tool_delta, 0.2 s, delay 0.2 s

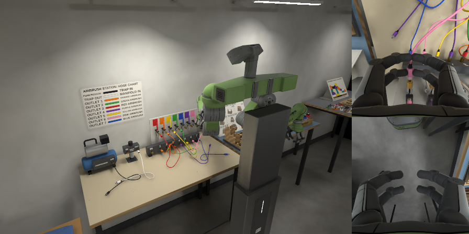R 850 788 1359, 0 100 0, -41 0 91, 25, tips 18 -21 131, 18 21 130, -18 21 131, -18 -21 131. L 203 796 1643, 0 100 0, -88 0 -48, 0, tips 19 8 131, 18 -5 131, -18 -12 130, -18 12 130. Base. Camera 982, -1 39 92, 100 3 0

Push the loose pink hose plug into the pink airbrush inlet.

R500500500500500500499t500500500i500501500m500500500r500499500 L486500500500500500500t500481485i500527478m500526482r500475482 B500500500
